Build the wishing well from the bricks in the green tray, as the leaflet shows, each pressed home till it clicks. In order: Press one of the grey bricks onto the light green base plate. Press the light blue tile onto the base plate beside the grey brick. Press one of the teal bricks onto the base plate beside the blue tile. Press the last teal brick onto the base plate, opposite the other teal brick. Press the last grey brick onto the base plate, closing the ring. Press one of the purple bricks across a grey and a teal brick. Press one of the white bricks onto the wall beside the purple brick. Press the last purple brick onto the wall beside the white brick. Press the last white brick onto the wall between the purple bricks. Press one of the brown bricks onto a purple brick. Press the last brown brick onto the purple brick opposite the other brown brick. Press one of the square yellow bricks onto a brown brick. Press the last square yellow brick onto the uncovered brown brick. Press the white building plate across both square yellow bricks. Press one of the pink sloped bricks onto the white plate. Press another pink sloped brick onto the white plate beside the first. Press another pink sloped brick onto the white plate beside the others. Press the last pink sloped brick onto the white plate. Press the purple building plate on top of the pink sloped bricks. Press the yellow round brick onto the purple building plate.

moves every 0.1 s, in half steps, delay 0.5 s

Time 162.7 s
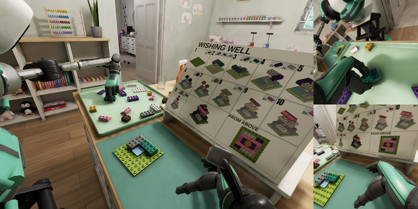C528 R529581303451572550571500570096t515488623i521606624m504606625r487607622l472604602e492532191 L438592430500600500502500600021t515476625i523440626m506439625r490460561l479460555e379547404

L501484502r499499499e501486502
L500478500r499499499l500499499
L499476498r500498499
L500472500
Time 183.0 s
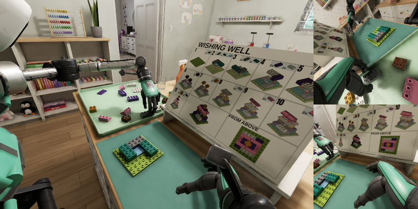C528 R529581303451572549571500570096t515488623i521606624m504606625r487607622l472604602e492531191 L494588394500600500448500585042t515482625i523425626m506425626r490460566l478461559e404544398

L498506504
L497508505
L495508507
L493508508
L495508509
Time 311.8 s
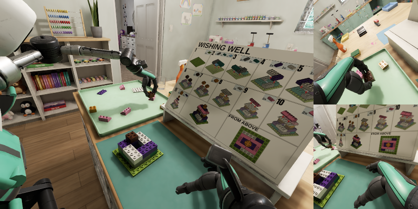C528 R529581303451572550571500570096t515488623i521606624m504606625r487607622l472604602e492533191 L493576416507599493420501440026t515474624i524433625m506433625r490457556l478458551e384524403

L479494448497536500500
L478492449498534501500
L479492448498534501500
L479492448500534500500e487500500
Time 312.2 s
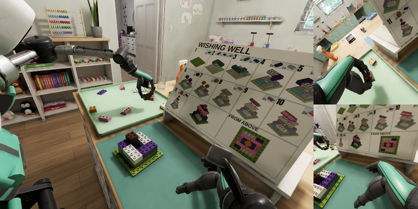C528 R529581303451572550571500570096t515488623i521606624m504606625r487607622l472604602e492533191 L489575405504600491407500462026t515474624i524433625m506433625r490457556l478458551e378525403

L479494448500536500500e492498499
L481492446498536501500
L488494443498534501500
L499498437498534501500
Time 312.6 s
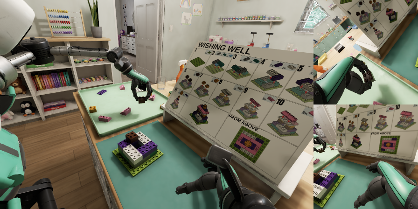C528 R529581303451572549571500570096t515488623i521606624m504606625r487607622l472604602e492533191 L484573394502599490401501487026t515474624i524433625m506433625r490457556l478458551e374526404

L511498433500534500500
L517500431500534500500
L519498430500534500500e550498496
L520498428498536501500e553498494
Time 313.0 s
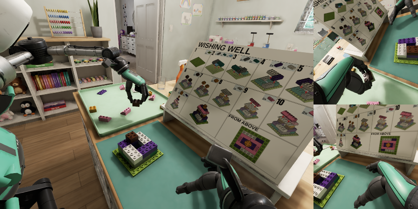C528 R529581303451572550571500570096t515488623i521606624m504606625r487607622l472604602e492532191 L480572383499599490401500514026t515474624i524433625m506433625r490457556l478458551e374527403

L521498430498536501500e555502493
L520498431499534498500
L519502430500534500500
L520500428500532500500
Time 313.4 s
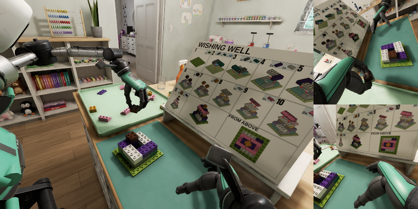C528 R529581303451572549571500570096t515488623i521606624m504606625r487607622l472604602e492532191 L482572368496600491408500538026t515474624i524433625m506433625r490457556l478458551e382527403

L522504424500522500500
L523508419499510498500e553494477
L521508423499504498500e546488477
L517508434
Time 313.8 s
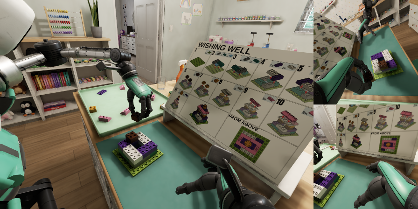C528 R529582303451572549571501570096t515488623i521606624m504606625r487607622l472604602e492533191 L487572353494599492421500561026t515474624i524433625m506433625r490457556l478458551e395528401

L513516452
L509518470
L505520486
L502514493
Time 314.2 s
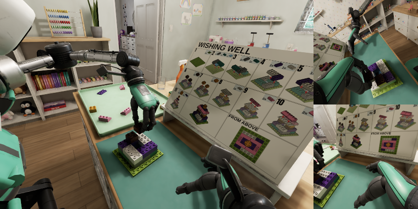C528 R529581303451572549571501570096t515488623i521606624m504606625r487607622l472604602e492533191 L491573339492599493430500572026t515474624i524433625m506433625r490457556l478458551e404528398

L500506497
hold
hold
hold
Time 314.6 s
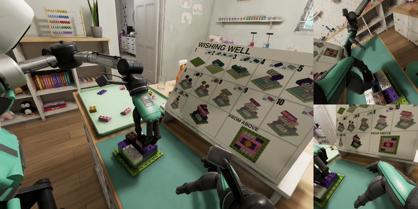C528 R529582303451572549571500570096t515488623i521606624m504606625r487607622l472604602e492533191 L494576327493599493431500572026t515474624i524433625m506433625r490457556l478458551e411528394

L498502501
L500504503
L500506503498502501500
L500506503
L500506500
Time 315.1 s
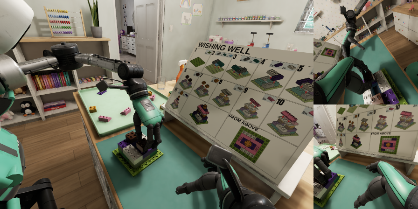C528 R529581303451572549571500570096t515488623i521606624m504606625r487607622l472604602e492533191 L494578327493599493431500572026t515474624i524433625m506433625r490457556l478458551e411529394

L500504500
L500504500
L498504501
L498504501
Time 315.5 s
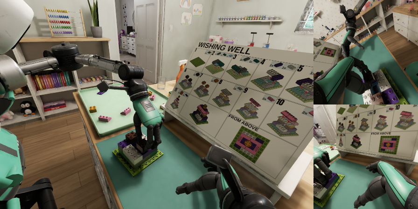C528 R529581303451572549571500570096t515488623i521606624m504606625r487607622l472604602e492533191 L494579327492599492431501573026t515474624i524433625m506433625r490457556l478458551e411530394

L500504500
L500504500
L500506500
hold
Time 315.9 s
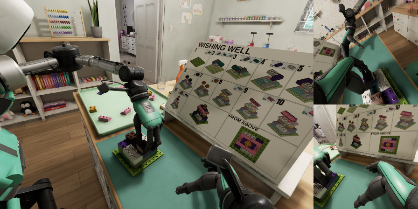C528 R529581303451572549571500570096t515488623i521606624m504606625r487607622l472604602e492533191 L494580327492599492431501573026t515474624i524433625m506433625r490457556l478458551e412530394

L500498500
hold
L500500500
Lt502474491m499511496
hold
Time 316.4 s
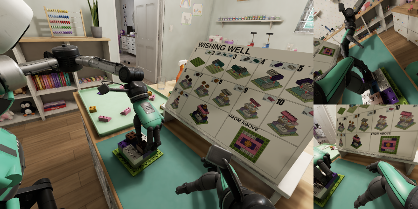C528 R528581303451572550571500570096t515488623i521606624m504606625r487607622l472604602e492533191 L494580327493599492431501572026t515474624i524433625m506433625r490457556l478458551e411531394

hold
L500502500
L500508500
L500512500
L500516500
L500518500
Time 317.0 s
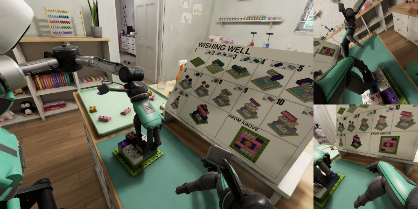C528 R529581303451572549571500570096t515488623i521606624m504606625r487607622l472604602e492533191 L494580327492599492431501573026t515474624i523433625m506433625r490457556l478458551e411531394

L500518500
L498516501
L498518501
L500520500
hold
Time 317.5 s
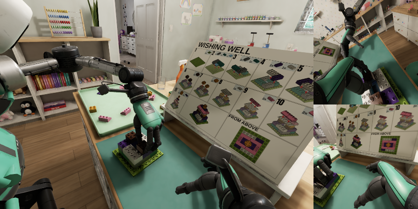C528 R528581303451572550571500570096t515488623i521606624m504606625r487607622l472604602e492533191 L494581327493599492431501572026t515474624i523433625m506433625r490457556l478458551e412531394

L500520500
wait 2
L500506500
L500508500
L500506500
L498502501
L500500500
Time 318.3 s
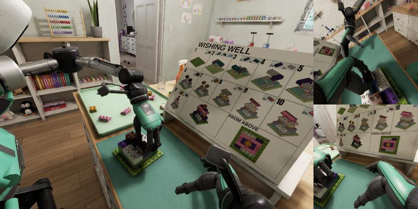C528 R528581303451572550571500570096t515488623i521606624m504606625r487607622l472604602e492533191 L494582327493599492431501572026t515474624i523434625m506434624r490457556l478458551e412532394

hold
hold
Lt501486497i499507499m500506499
L500500500t500501500i500501500m500501500
L500498500i500499500m500499500
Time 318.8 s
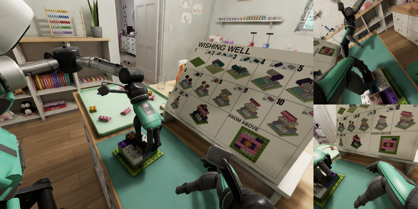C528 R529581303451572550571500570096t515488623i521606624m504606625r487607622l472604602e492533191 L494581327492599492431501573026t515474624i523434625m505433624r490457556l478458551e412532394

L500498500t500501500i500498500m500498500
L498492501t500501500i500498500m500498500
L498486501t500502500i500497500m500497500
L500480500t500504500i500497500m500497500
L500478500r500500501l500500501
L499480498t500502500i500498500r500500503l500502504
L500482500m500499500r500501503l501503504
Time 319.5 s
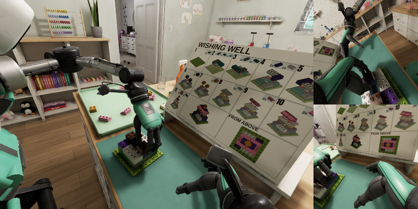C528 R529581303451572550571500570096t515488623i521606624m504606625r487607622l472604602e492533191 L494581327492599492431501573031t515477624i523431626m506431625r490457556l478458551e411531394

Lr500502507l501501503
L500496500m501499500r500501504l501502503
Lt500499500r500500504l501502503
Lr500500502l501501503
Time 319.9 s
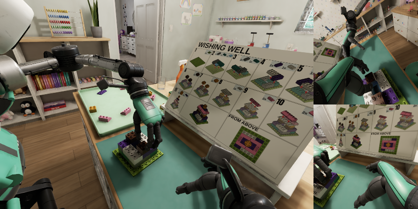C528 R529581303451572550571500570096t515488623i521606624m504606625r487607622l472604602e492533191 L494576327492599492431501572037t515480624i524428626m506428625r490457557l478458552e411530394

Lt500501500i500498500m500498500r500500502
L497494502r500500502
L491488507r500500502l500500501
L481484518500502500500r500501501l500500501e477490510
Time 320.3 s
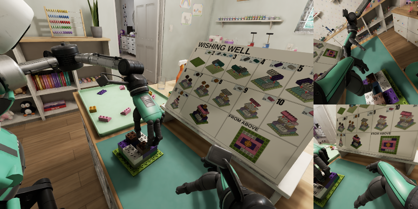C528 R529581303451572550571500570096t515488623i521606624m504606625r487607622l472604602e492533191 L494575327492599492431501573038t515480624i524427626m506427625r490459563l479461556e411529394

L468486530502504499500
L453492547503506498500
L440498560505506496500
L433500567505508496500e418508531
L430502570505508496500e416506525
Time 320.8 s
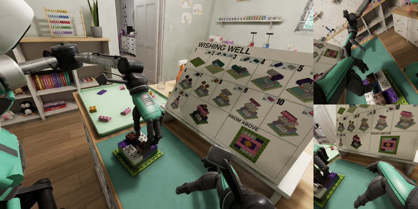C528 R529581303451572550571500570096t515488623i521606624m504606625r487607622l472604602e492532191 L493573329492599492431501573041t515481624i524425626m506425625r490459566l479462559e409528395

L433502570505508496500e414510519
L433498570505508496500e416510512
L432500569505508496500e417512507
L432502569503508498500e417514501
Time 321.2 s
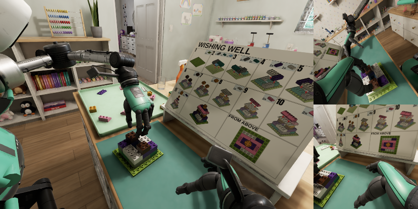C528 R529582303451571550571500570096t515488623i521606624m504606625r487607622l472604602e492532191 L484572337495600494434501575041t515481624i524425626m506425625r490460566l479461559e399529399

L432504569502508499500e421512496
L431508567501510502500e425512492
L431510567501510502500e433512489
L433508567501510502500e435508485
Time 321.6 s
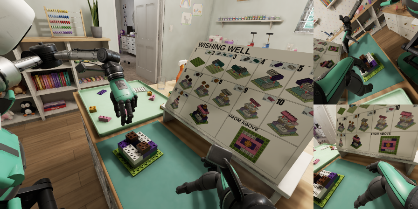C528 R529582303451572549571500570096t515488623i521606624m504606625r487607622l472604602e492533191 L468572355499600498439500579041t515481624i524425626m506425625r490460566l479461559e376532404

L433510567501510502500e441508483
L433506567501508502500
L431510567500508503500
L433512567498508501500
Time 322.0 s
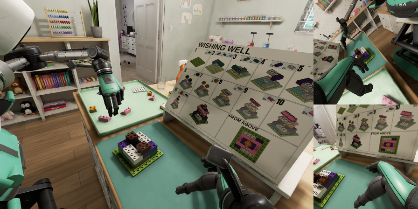C528 R529581303451572550571500570096t515488623i521606624m504606625r487607622l472604602e492533191 L453573369500600500444500583041t515481624i524425626m506425625r490460566l479461559e359534403

L438520564498508501500
L445528556501506502500
L458542543501504502500
L472552529
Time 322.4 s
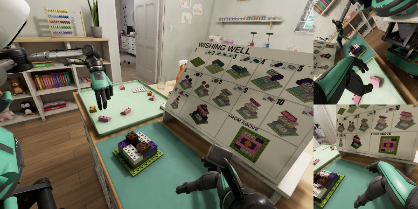C528 R529581303451572550571500570096t515488623i521606624m504606625r487607622l472604602e492532191 L441575382500600501449500586041t515481624i524425626m506425625r490460566l479461559e349536400

L487550515
L494542505
L498530501
L500516500
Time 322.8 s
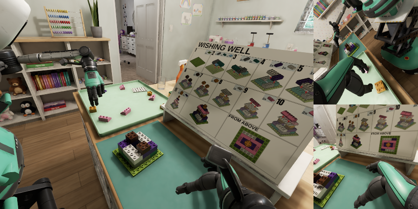C528 R529581303451572550571500570096t515488623i521606624m504606625r487607622l472604602e492532191 L426580396500600500454500589041t515481624i524425626m506425625r490460566l479461559e339537395

L500506500
hold
hold
L499496498500506500500t500497500i500503500m500503500
